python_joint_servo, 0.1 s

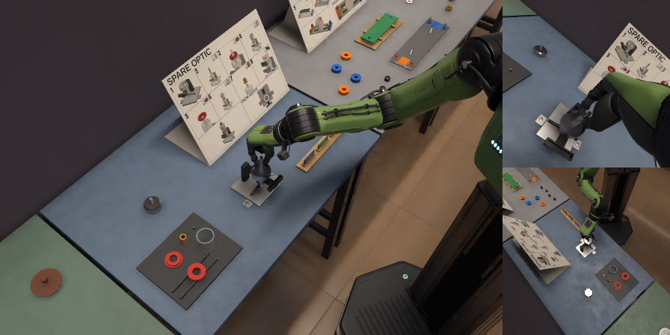R joints 5 31 110 -94 57, 469 -382 141, 0 0 -100, 59 -81 0, 0, tips 7 37 124, 23 53 125, 6 44 70, -10 41 63. Torso joints 845. Base. Camera 770 362 1157, -21 -57 -79, -94 35 0
arm.servo_j([0.091, 0.533, 1.927, -1.645, 0.999])
arm.gripper.move(0.000)
arm.move_thumb(0.007, 0.037, 0.124)
arm.move_index(0.023, 0.053, 0.125)
arm.move_middle(0.006, 0.044, 0.070)
arm.move_ring(-0.010, 0.041, 0.063)
torso.move(0.845)
base.move(0.000, 0.000, 0.000)

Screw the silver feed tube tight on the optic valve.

arm.servo_j([0.089, 0.535, 1.929, -1.645, 1.000])
arm.move_thumb(0.020, 0.048, 0.120)
arm.move_index(0.019, 0.041, 0.119)
arm.move_middle(0.006, 0.044, 0.069)
